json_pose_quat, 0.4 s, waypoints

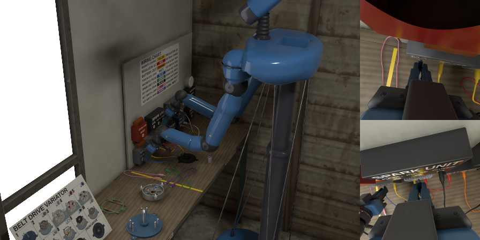R 606 -80 208, 50 0 -86, 0 -100 0, 11. L 619 122 61, 49 0 -87, 0 -100 0, 11. Base. Camera -462 1941 1256, 39 -82 -41, -90 -43 1
{"right": {"position": [0.606, -0.080, 0.208], "rotation": [0.001, -0.966, 0.001, -0.260], "gripper": 0.011}, "left": {"position": [0.619, 0.122, 0.061], "rotation": [0.001, 0.968, 0.002, 0.251], "gripper": 0.011}, "base": [0.000, 0.000, 0.000]}

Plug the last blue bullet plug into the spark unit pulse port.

{"right": {"position": [0.608, -0.080, 0.207], "rotation": [0.001, -0.966, 0.001, -0.259], "gripper": 0.000}, "left": {"position": [0.629, 0.122, 0.060], "rotation": [0.002, 0.966, 0.003, 0.257], "gripper": 0.000}}
